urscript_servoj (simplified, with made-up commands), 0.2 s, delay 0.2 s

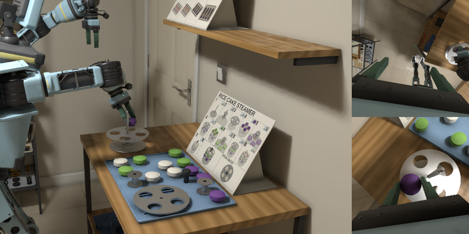R joints 111 6 -107 85 -107 92 127, 527 -55 113, 34 -37 -86, -73 -68 1, 53. L joints 134 45 -88 81 -72 115 -140, 481 309 404, 0 0 -100, 0 -100 0, 110. Torso joints 486. Base. Camera -163 -1718 725, 46 83 -32, 88 -48 2
right: servoj([1.9387, 0.1083, -1.8737, 1.4918, -1.8624, 1.6115, 2.2243])
right: rq_move(131)
left: servoj([2.3432, 0.7864, -1.5406, 1.4161, -1.2523, 2.0032, -2.4351])
left: rq_move(0)
set_torso([0.486])
set_base([0.000, 0.000, 0.0000])

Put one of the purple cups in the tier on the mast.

right: servoj([1.8936, 0.0908, -1.8987, 1.4662, -1.8964, 1.5822, 2.2384])
right: rq_move(140)
